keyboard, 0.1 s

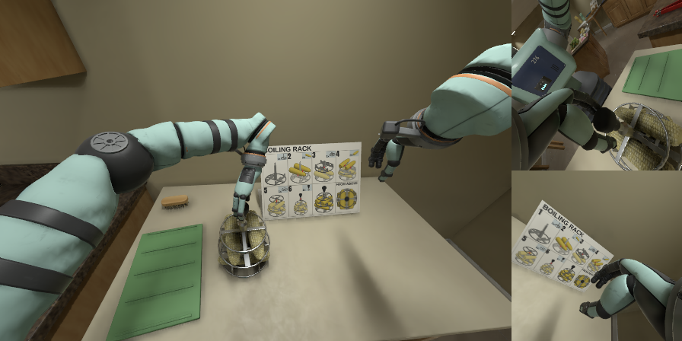R 269 219 299, 0 100 0, 26 0 97, 36, tips 13 15 105, 20 63 105, 5 64 105. L -30 353 311, 0 100 0, 25 0 97, 52, tips 13 -7 105, 20 -71 105, 5 -72 105. Base. Camera 1446, 0 60 80, 100 0 0

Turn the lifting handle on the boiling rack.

L> q13
